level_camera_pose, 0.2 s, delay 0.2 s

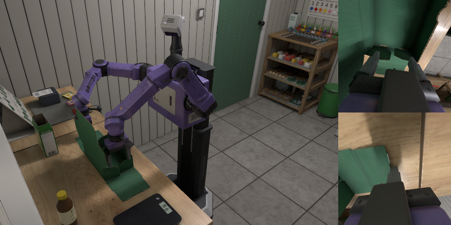R -454 891 1243, 0 100 0, -60 0 80, 0. L -220 822 935, 0 100 -1, 80 0 60, 82. Base. Camera 904, 0 52 85, 100 -1 0
R386723561500600500440500580000 L445705484500600499580500560082 B500500500

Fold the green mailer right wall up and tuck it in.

R388713558506600493440509580000 L445708484500600500580500560082
